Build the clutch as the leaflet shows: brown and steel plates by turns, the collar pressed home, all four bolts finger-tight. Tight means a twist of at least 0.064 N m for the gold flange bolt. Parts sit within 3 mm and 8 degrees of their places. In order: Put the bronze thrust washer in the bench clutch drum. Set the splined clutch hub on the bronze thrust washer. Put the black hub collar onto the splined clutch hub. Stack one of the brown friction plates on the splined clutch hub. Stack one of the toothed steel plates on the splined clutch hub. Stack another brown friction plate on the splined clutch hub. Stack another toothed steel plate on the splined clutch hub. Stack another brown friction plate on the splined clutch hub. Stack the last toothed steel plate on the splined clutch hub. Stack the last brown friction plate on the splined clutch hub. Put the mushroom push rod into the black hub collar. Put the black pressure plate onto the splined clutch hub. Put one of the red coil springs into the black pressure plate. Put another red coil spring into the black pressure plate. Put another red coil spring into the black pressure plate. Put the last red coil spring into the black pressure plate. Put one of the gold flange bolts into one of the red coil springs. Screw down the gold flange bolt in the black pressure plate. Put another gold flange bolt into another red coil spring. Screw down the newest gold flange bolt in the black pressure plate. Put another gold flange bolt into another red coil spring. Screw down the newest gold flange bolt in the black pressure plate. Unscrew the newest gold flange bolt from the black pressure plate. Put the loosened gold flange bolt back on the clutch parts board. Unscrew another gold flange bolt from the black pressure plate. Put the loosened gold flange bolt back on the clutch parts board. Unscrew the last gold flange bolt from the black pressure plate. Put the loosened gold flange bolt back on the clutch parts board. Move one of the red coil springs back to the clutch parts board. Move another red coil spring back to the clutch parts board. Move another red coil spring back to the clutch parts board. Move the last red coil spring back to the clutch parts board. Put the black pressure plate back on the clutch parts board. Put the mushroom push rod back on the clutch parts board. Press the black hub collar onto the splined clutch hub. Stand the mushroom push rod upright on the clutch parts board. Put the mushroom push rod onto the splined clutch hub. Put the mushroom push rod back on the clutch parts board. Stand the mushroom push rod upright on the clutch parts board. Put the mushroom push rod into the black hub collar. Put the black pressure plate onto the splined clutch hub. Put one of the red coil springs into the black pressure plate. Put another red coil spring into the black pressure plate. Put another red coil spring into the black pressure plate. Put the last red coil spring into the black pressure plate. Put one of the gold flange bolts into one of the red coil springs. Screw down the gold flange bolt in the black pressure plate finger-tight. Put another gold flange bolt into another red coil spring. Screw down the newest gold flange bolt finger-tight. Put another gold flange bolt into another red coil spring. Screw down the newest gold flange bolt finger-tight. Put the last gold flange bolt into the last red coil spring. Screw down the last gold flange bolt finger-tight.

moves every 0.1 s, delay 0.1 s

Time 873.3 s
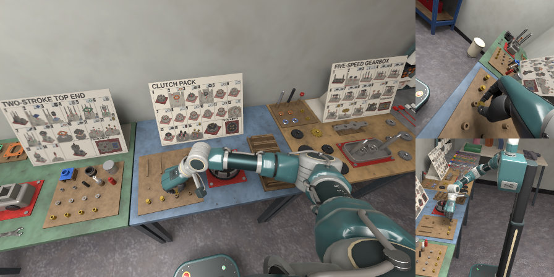C553 R475662313500600501403500474001t515535625i516557627m506544568r490540561l479540555e575602300 E489553

R535478530499476499500m500500497r500501498l500501498
R537481532500474499500
R537482532500473500500
R538483531499473500500
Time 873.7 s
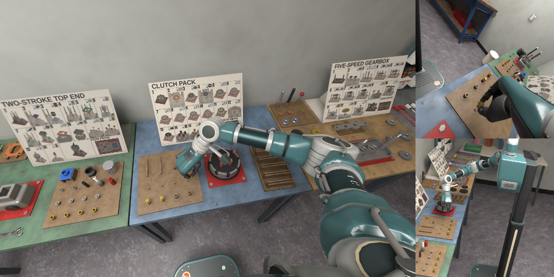C553 R491654326500600501419500441001t515535625i516557627m507544565r490541559l479541553e578593305 E489553

R538483532499473499500
R538485532500473499500
R538488532500473499500
R534495528500476499500
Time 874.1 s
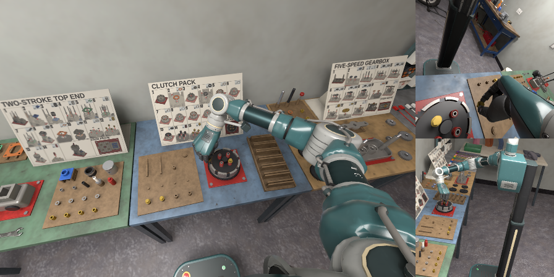C553 R506648338499600501444500417001t515535625i516557627m507544565r490541559l479541553e577588308 E489553

R527504523500481499500
R518507515500487499500
R508504506
R501501500500498499500
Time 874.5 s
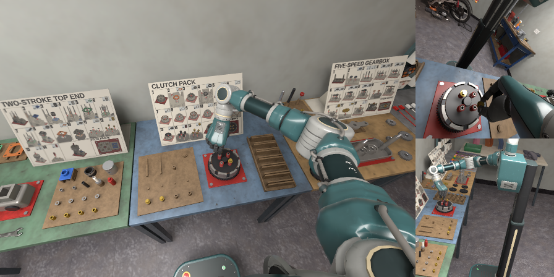C553 R516650347499600500466500406001t515535625i516557627m507544565r490541559l479541553e572586311 E489553

hold
Rt502510498r500501499
R499500499
R499503499499500500500
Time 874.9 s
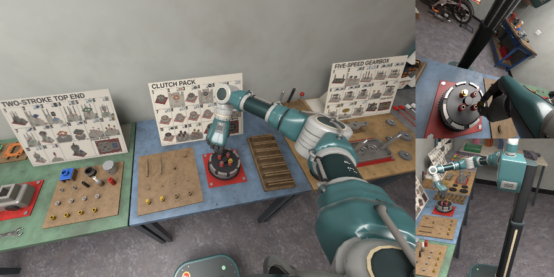C553 R516650347500600500467500406001t515535625i516557627m507544565r490542558l479541553e571586312 E489553

R499505499498500501500
R498505499498500501500
R498504499498500501500
R499504498
